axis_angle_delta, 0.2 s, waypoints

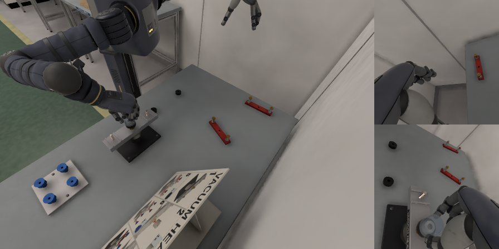R 221 -507 141, 0 0 -100, 83 55 0, 19, tips 14 22 124, 15 67 125, 7 45 63, -10 43 56, -22 41 51. L 523 -84 313, 0 0 -100, -100 0 0, 96, tips 15 12 123, 21 -106 124, 4 -106 125, -13 -107 122, -28 -104 102. Base. Camera 487 -830 587, -12 61 -78, 97 23 3

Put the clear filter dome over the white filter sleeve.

right position: 0.0 0.0 -0.4; gripper: 0.4; thumb: 0.1 1.2 -0.2; index: 0.2 -1.2 -0.3; middle: 0.0 0.0 0.0; ring: 0.0 -0.1 0.0; little: 0.0 0.0 0.0
